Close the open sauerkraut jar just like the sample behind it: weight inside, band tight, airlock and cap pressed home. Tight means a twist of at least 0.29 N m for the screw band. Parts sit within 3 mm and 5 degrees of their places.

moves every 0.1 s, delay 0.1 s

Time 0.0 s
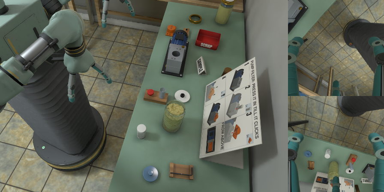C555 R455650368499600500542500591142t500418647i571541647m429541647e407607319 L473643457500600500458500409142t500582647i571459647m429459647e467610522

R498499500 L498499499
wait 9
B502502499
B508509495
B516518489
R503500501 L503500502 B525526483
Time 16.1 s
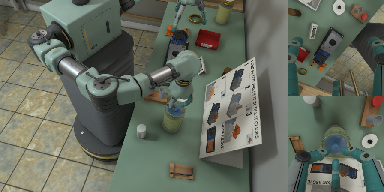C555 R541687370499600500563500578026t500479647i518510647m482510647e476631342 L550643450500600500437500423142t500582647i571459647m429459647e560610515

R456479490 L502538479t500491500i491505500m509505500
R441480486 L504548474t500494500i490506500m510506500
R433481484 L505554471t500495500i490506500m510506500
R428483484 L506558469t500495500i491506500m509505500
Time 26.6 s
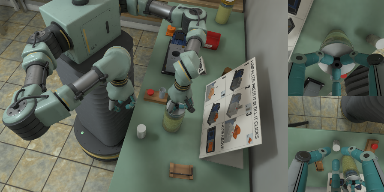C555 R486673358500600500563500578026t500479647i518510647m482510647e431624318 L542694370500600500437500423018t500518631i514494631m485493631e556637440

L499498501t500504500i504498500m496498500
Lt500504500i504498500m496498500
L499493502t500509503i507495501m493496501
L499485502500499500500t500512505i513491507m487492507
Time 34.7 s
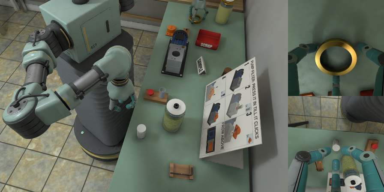C555 R487673359500600500563500578026t500479647i518510647m482510647e431624317 L597732579500600500600500501093t500558647i546474647m454474647e532649563

Lt500496500i495502500m505502500
Lt500496500i500499500m500499500
Lt500496500i500499500m500499500
Lt500496500
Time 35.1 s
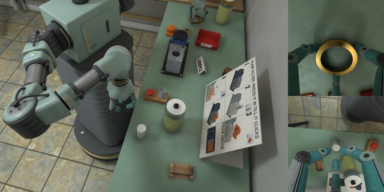C555 R487673359500600500563500578026t500479647i518510647m482510647e431624317 L597732579500600500600500501088t500553647i545475647m455475647e532649563

Lt500495500
L498496499t500495500
L498489498500499500500t500493499i490506499m510506499
L496480492500498500500t500484498i477514496m523514496
L494469481500495500500t500475495i466520490m535521490
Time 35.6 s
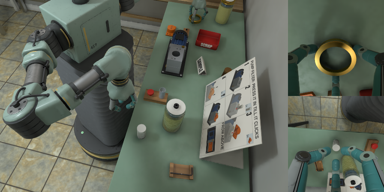C555 R487673359499600500563500578026t500479647i518510647m482510647e431624317 L597730579500600500600500502085t500549646i544474646m456474646e532649563

L490461467500492500500t500474494i466519489m535520489
L487457455500489500500e479499513
L484457446500488500500
L483458441500487500500
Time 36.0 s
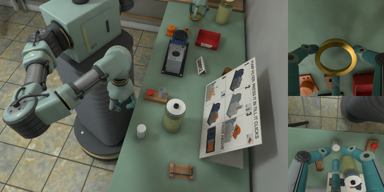C555 R487673359500600500563500578026t500479647i518510647m482510647e431624317 L594719569500600500599500510082t500548646i543476646m457475646e525648567

L483459439500487500500
L482461439499487500500
L482462438499487500500
L482462438499487500500e510496495
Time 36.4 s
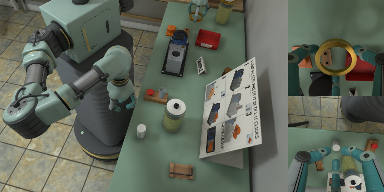C555 R487673359499600500563500578026t500479647i518510647m482510647e431624317 L589707549500600500597500524082t500548646i543476646m457475646e521647570

L482462438500487501500e515498492
L482463437500487501500
L482464436500487501500
L482467435499487500500i466517489m534519489
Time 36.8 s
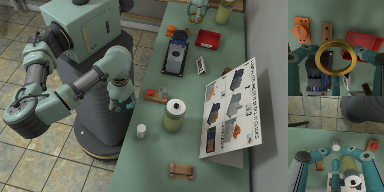C555 R487673359499600500563500578026t500479647i518510647m482510647e431624318 L584695530500600500592500538082t500548646i543476646m457475646e524646568

L481470435499487500500
L481473434499487500500
L481476433500487501500
L481480431500487501500
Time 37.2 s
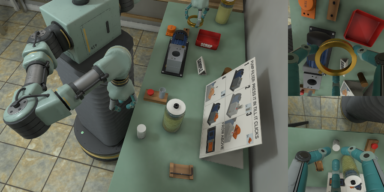C555 R487673359499600500563500578026t500479647i518510647m482510647e431624318 L579687511501600500587500550082t500548646i543476646m457475646e533644563

L481484430500487501500
L480488429499487500500e540487458
L480491429499487500500e540484453
L480493429499487500500e540485447
